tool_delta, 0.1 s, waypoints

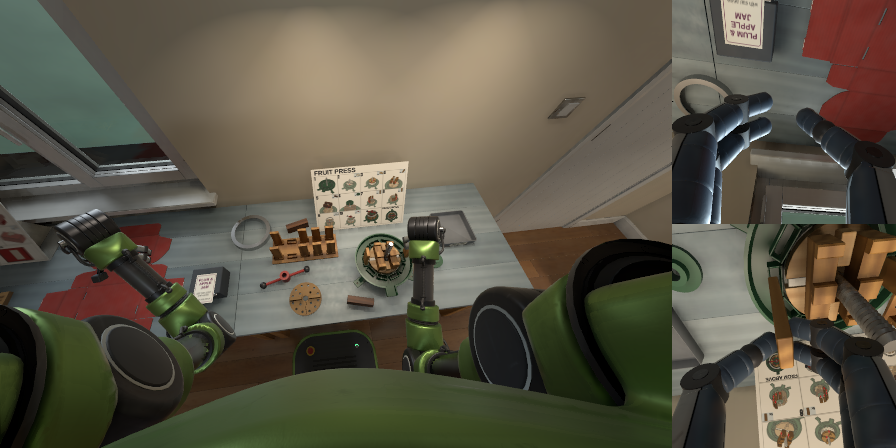R 281 747 364, -12 96 25, -99 -8 -15, 6, tips 0 -12 144, 12 11 147, -12 11 146. L -599 635 258, -3 98 18, -99 0 -17, 20, tips 0 19 146, 12 -18 147, -12 -17 146. Base. Head -6 59. Camera 950, 0 86 51, 100 0 0

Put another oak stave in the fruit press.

R504498510501500500494t500519491i500484493m500484493 L500501500t500500499i500500499m500500500 B500500500 E499500
